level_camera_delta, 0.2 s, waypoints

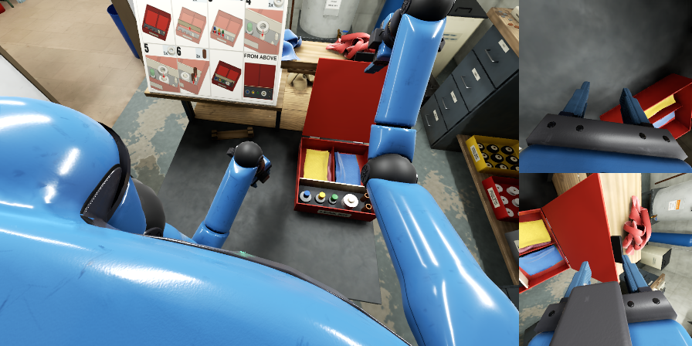R 326 365 590, 9 80 59, 15 -60 79, 58. L 1 682 372, 14 96 23, 70 -26 66, 56. Base. Head 26 60. Camera 800, 0 87 50, 100 0 0

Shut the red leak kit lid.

R505500524497498499506 L486501497499495501504 B500500500 E499500
